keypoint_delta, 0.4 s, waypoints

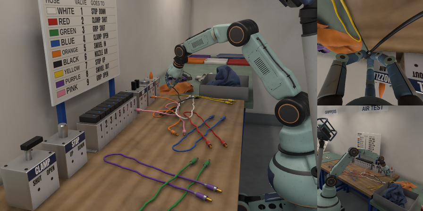R 62 390 1603, -26 85 46, -87 0 -50, 5, tips 0 -19 146, 5 4 146, -5 4 146. Base. Camera 461, 0 30 95, 100 1 0

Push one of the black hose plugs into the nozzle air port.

R508502509477506480470506441t500523488i473483476m526484477 B500500500
